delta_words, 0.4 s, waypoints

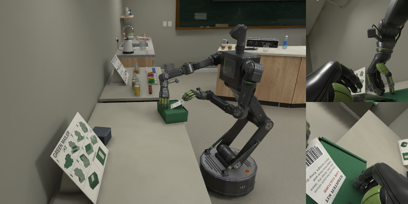R 95 715 1678, 0 100 2, 1 2 -100, 30, tips 15 23 125, 21 68 125, 4 69 125, -12 70 122, -27 72 110. L 234 674 1702, -84 47 -27, 33 85 42, 10, tips 16 -36 124, 21 -61 125, 4 -61 125, -12 -62 122, -28 -64 109. Base. Camera 1610, 0 38 93, 100 1 0

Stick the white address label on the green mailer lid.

R down 8 away 1 tipaway 1 open 4t500500500i500507501m499503502l500500500 L right 20 up 20 near 60 tipaway 1 cw 7 tipright 15 open 3t499503500i500500500m500499499r500501500l500500500 B500499500
